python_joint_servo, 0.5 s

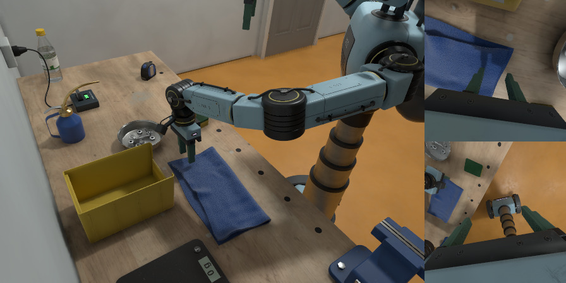R joints 126 1 -97 68 -54 98 -113, 419 48 1253, 0 0 -100, 0 -100 0, 110. L joints 84 40 -98 69 89 -83 74, 534 328 913, -8 7 -99, 70 -71 -11, 47. Torso joints 319. Camera 330 1015 1582, 14 -75 -65, -97 -22 5
right.servo_j([2.197, 0.010, -1.695, 1.182, -0.948, 1.706, -1.967])
right.gripper.move(0.110)
left.servo_j([1.465, 0.706, -1.712, 1.201, 1.545, -1.454, 1.287])
left.gripper.move(0.047)
torso.move(0.319)

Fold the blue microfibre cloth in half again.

left.servo_j([1.456, 0.701, -1.711, 1.194, 1.541, -1.443, 1.286])
